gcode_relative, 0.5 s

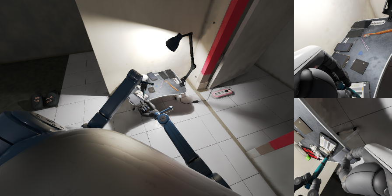R 653 373 364, 31 87 38, 13 35 -93, 0, tips 46 111 135, 41 156 173, 7 57 91, -14 54 83, -31 53 78. L 732 398 392, 4 2 -100, -96 -27 -4, 5, tips 21 -54 177, 34 -80 178, 9 -81 178, -14 -61 79, -32 -60 72. Camera 123 39 1115, 57 30 -76, 47 -88 0

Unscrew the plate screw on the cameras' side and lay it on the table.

T1 G91 G1 X-0.5 Y0.7 Z0.0
T2 G91 G1 X1.8 Y3.3 Z0.0 A-0.1 B-0.2 C-43.3 S0.0
